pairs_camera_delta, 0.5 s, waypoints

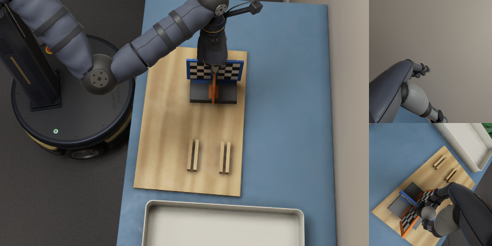R 85 -188 1337, -2 -6 100, 9 99 6, 24, tips 14 28 124, 24 67 125, 5 68 125, -10 43 56, -22 42 51. L 40 -643 1346, 59 70 -40, -81 55 -23, 96, tips 15 12 123, 21 -106 124, 4 -106 125, -13 -107 122, -28 -104 102. Camera 1375, -2 -36 -93

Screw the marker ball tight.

R: position x=+0 y=+0 z=+0 rotation rx=+0.0 ry=-1.0 rz=-2.4 grip=+5 thumb thumb_x=+0 thumb_y=-3 thumb_z=+0 index index_x=+0 index_y=+3 index_z=+0 middle middle_x=+0 middle_y=+3 middle_z=+0 ring ring_x=+0 ring_y=+0 ring_z=+0 little little_x=+0 little_y=+0 little_z=+0 | L: position x=+0 y=+0 z=+0
